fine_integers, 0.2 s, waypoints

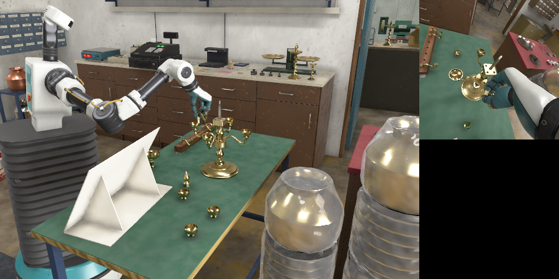R 498 -545 294, -6 16 -99, 100 -6 -7, 6, tips 15 35 126, 21 60 126, 4 53 124, -10 38 59, -21 38 54. Base. Camera -235 -1754 740, 51 78 -37, 84 -55 -1
49787,-54462,29384,-21810,-20368,-1004,628,1508,3526,12579,2118,6019,12650,369,5289,12441,-958,3762,5890,-2132,3765,5407,0,0,0

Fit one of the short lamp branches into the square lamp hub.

50402,-59050,30330,-22456,-19702,-1035,0,1416,4305,12379,2120,5714,12561,425,4761,12160,-971,3745,5857,-2082,3819,5492,1,-3,-1
